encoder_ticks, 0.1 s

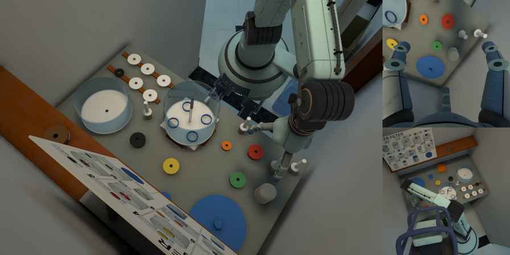R joints -39 7 87 -7 77 -49, 365 276 254, 0 0 -100, 0 100 0, 142, tips 0 -82 147, 71 41 147, -71 41 147. Torso joints 155. Base. Camera 724 217 916, -36 -22 -91, -62 79 6
1599,2132,3038,1964,2923,1485,142,0,-82,147,71,41,147,-71,41,147,155,0,0,2048

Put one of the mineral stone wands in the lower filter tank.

1601,2129,3041,1965,2922,1484,142,0,-82,147,71,41,147,-71,41,147,155,8,20,2048
